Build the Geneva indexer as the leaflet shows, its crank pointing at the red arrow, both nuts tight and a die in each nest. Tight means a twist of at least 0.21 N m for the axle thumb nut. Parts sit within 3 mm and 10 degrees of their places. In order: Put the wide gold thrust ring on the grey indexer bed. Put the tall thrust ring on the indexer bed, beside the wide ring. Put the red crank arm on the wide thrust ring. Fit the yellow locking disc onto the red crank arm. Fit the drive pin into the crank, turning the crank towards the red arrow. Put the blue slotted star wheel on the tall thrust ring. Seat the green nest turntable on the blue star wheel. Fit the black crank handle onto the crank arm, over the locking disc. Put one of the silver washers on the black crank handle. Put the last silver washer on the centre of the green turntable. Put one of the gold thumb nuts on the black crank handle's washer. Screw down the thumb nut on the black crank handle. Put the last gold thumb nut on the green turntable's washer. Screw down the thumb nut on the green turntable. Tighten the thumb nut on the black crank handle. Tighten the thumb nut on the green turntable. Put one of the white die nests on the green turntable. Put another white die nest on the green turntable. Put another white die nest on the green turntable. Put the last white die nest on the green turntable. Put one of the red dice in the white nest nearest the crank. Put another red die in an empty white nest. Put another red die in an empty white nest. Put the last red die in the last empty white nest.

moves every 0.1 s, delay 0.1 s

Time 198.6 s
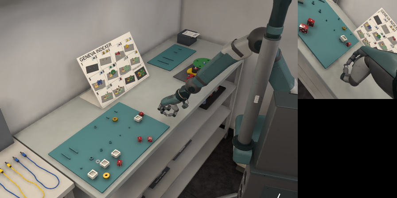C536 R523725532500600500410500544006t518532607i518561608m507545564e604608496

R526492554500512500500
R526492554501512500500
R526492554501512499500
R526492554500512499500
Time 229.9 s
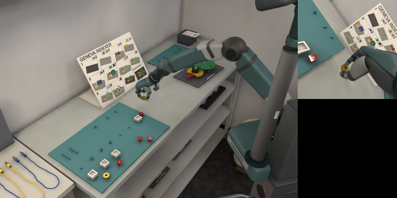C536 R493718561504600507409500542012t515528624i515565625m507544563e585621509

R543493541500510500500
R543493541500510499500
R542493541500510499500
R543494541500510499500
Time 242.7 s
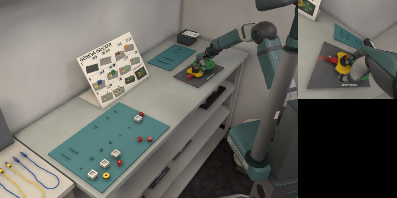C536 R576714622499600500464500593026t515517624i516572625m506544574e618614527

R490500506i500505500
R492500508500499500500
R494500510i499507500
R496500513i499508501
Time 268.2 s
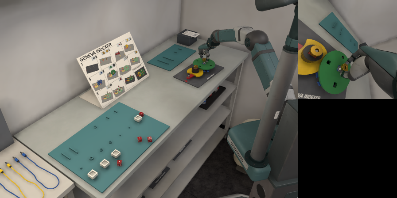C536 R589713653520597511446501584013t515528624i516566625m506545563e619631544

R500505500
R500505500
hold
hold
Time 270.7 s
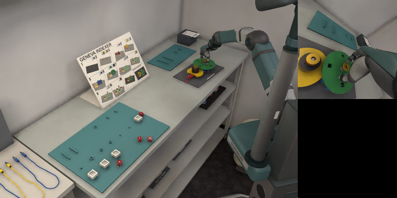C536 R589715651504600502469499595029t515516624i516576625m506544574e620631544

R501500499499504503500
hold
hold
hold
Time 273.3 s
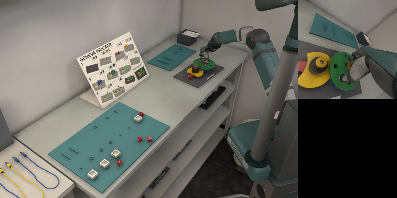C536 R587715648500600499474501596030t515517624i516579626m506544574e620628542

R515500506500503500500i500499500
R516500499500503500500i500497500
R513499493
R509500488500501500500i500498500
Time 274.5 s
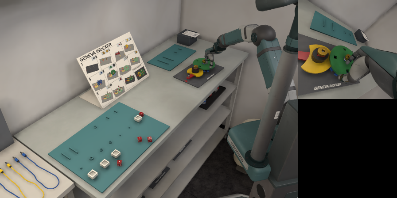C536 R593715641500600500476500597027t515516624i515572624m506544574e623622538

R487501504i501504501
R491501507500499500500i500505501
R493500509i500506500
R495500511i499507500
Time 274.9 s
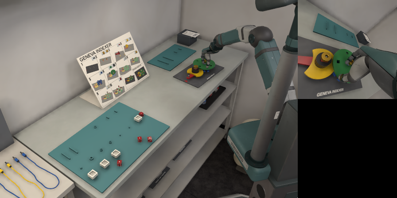C536 R588715642500600500474500597026t515517624i517571625m506544574e621624539

R497500514i498508500
R500501515i498508501
R506500515500501500500
R511500513500502500500i498504500
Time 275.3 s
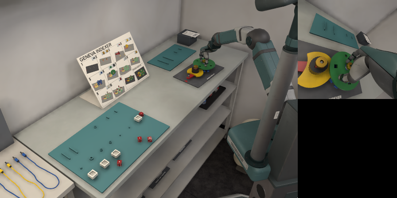C536 R587716648500600499474501597030t515517624i516579626m506544574e620628542

R515500506500503500500i499498500
R516500499i500497500
R513499493501502500500i501497500
R509500489i501498500
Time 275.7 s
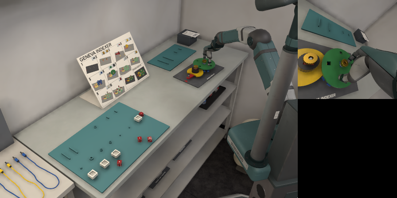C536 R593715650500600499477501597030t515516624i515579626m506544574e622629544

R505500487
R502500487i501495499
R499500487i501493499
R495500487499499500500i502492499
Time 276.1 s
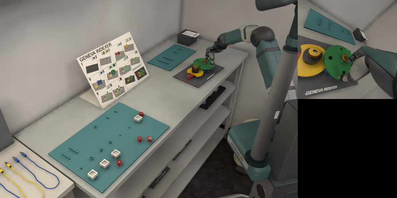C536 R595715645499600500478500598031t515516624i514580625m506544574e623625540

R491500489500498500500i502494500
R488500493500497499500
R486501496
R486501499499498500500i501502501
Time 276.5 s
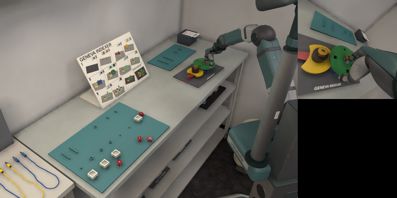C536 R593715641500600500476500597026t515516624i515572625m506544574e623622538

R488501503500498500500i500504501
R491501507i500504501
R493500509500499500500i500506500
R495500511i499507500
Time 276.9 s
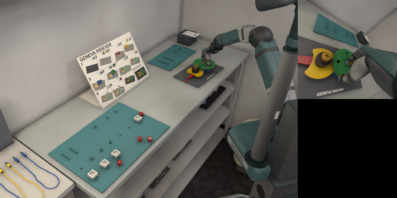C536 R588715642500600500474500596026t515517624i516571625m506544574e621624539

R497500514i499508500
R500501516500501500500i498508500
R506500516500502500500i498507500
R511500513500502500500
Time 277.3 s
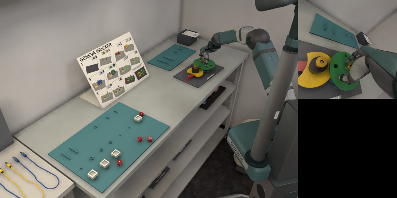C536 R587716648500600499474501597030t515517624i516578625m506544574e620628542

R515500506500502500500i499499500
R516500499500503500500i500497500
R513499493i500496500
R509500488i501498500
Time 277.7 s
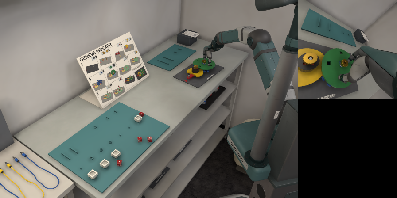C536 R593716650500600499477501597030t515516624i514579625m506544574e622629544

R505500487i501498500
R502500487i501496500
R499500487i501494500
R495500487500499500500i502493500
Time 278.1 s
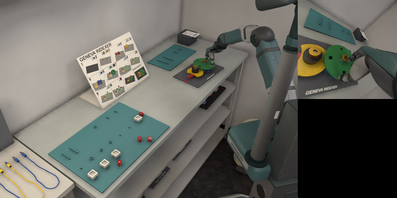C536 R595715645500600500478500598031t515516624i514581625m506544574e623625540

R491500489500498500500i502493500
R488501493500497500500i502495500
R486501496
R486501499499498500500i501501501
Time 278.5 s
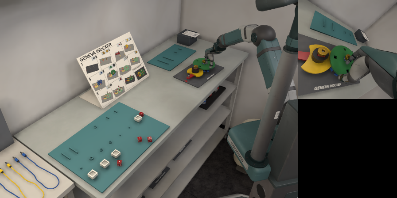C536 R593715641500600500476500597027t515516624i515572625m506544574e623622538

R489501504500498500500i501504501
R491501507500498500500i500504500
R492500509i500506500
R494500511i499507500
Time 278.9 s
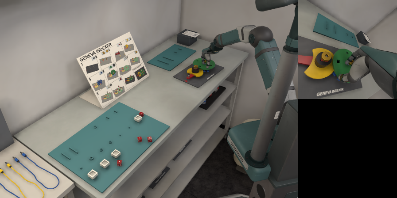C536 R588716642500600500474500596026t515517624i517571625m506544574e621624539

R497500514500500500500i499508501
R500501516500501500500i498508500
R506500516i498507500
R510500515500502500500
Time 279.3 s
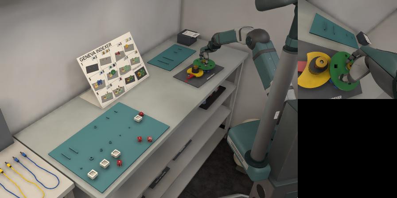C536 R587716648500600499474501597030t515517624i516579625m506544574e620628542

R507500509i500499500
Ri500497500
Ri500496500
hold
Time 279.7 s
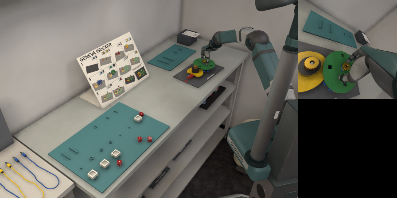C536 R589716651500600499475501597030t515516624i515579625m506544574e621631545

R502500500
R508500498500501500500
R514499495500502500500
R513499491500502500500
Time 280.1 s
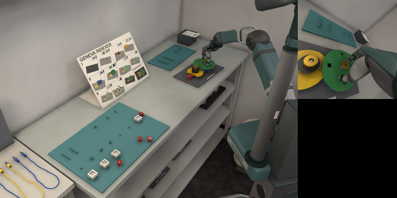C536 R592716651500600499476501597029t515516624i515577625m506544574e621631544

R509500488
R505500488
R502500487500500500500i501497500
R499500488
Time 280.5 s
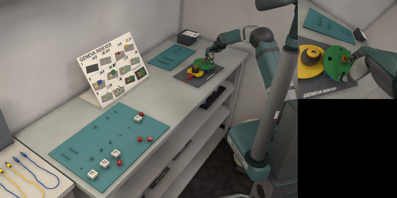C536 R595716646500600500478500598031t515516624i514580625m506544574e623626541

R496500488500499500500i502495500
R491500490500498500500i502495500
R487500492i502496500
R485501495499497500500i502499500
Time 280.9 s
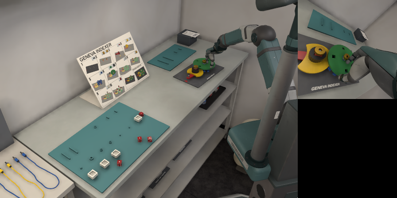C536 R594715642499600500477500597028t515516624i514574625m506544574e623623539

R485501499499497499500
R487501504i501504500
R490501507500499500500i501505501
R493501510i500506501
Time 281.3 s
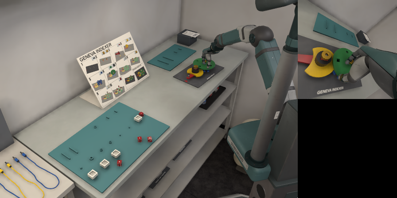C536 R589716642500600499474501597026t515516624i517571625m506544574e621624539

R495500511i499508501
R497500514i499508500
R500500516i498508500
R506500516500501500500i498506500
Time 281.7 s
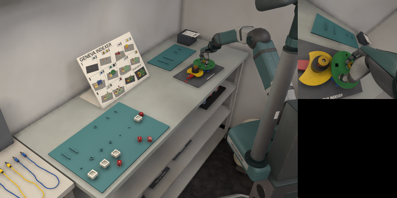C536 R587716646500600500474500596029t515517624i517576625m506544574e620627541

R511500513500502500500
R514500506500503500500i499498500
R516500499i500496500
R513499492501502500500
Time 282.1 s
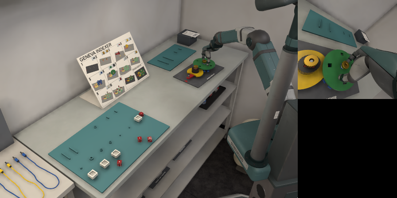C536 R592716651500600499477501597030t515517624i515580625m506544574e621631544

R509500488
R505500488
R502500488
R499500487499499500500i501495500
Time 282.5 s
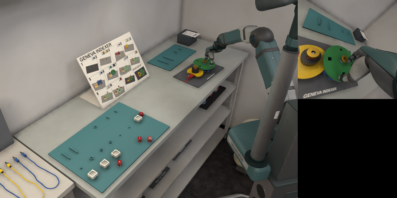C536 R595716646500600500478500598031t515516624i514581626m506544574e623626541

R495500487
R491500489500498500500i502494500
R488501493500497500500
R486501496i502498500
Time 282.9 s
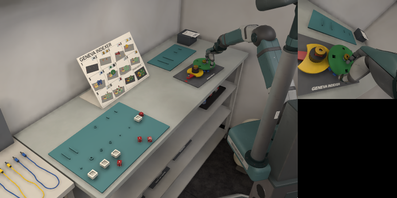C536 R594716642499600500477500597028t515516624i514574625m506544574e623623538

R485501499499497500500i502501500
R487501503i501504500
R490502507i500505500
R493501510500499500500i500506500
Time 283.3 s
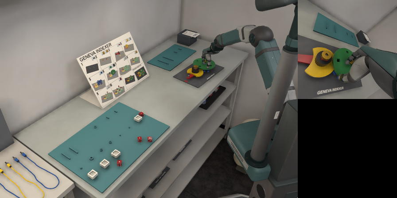C536 R589716642500600499474501597026t515517624i516571625m506544574e621624539

R495501511i499508501
R497501514i499509501
R500500516500501500500i498508501
R506500516500502500500i498507500
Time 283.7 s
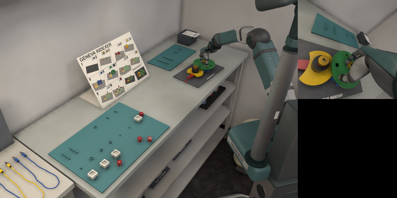C536 R587716646500600499473501596028t515517624i517576625m506544574e620627541

R511500513
R514500505500502500500i500498500
R516499499501503500500i500496500
R514499493
